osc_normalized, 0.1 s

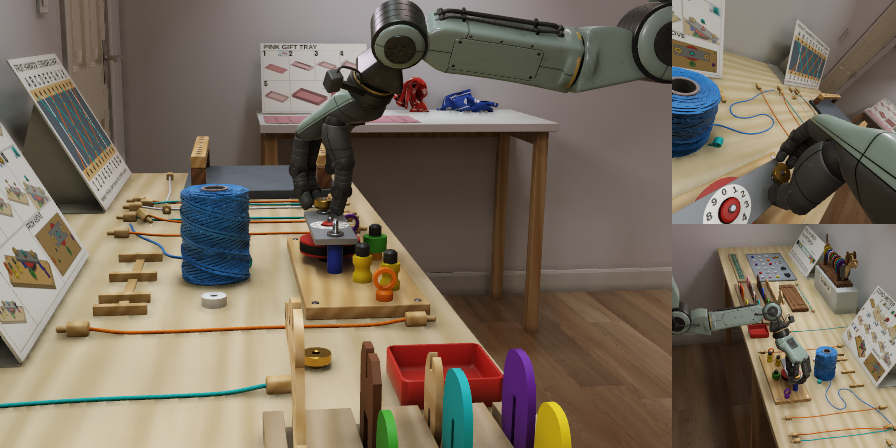R 624 -9 84, 1 1 -100, 68 -73 0, 36, tips 20 29 149, 30 84 150, 8 84 150, -13 49 80. Camera 514 1228 318, 7 -97 -21, -100 -8 1

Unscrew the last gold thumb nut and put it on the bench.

[0.001, -0.003, 0.000, -0.003, 0.003, -0.234, 0.37, 0.000, 0.000, 0.000, 0.000, 0.000, 0.000, 0.000, 0.000, 0.000, 0.000, 0.000, 0.000]
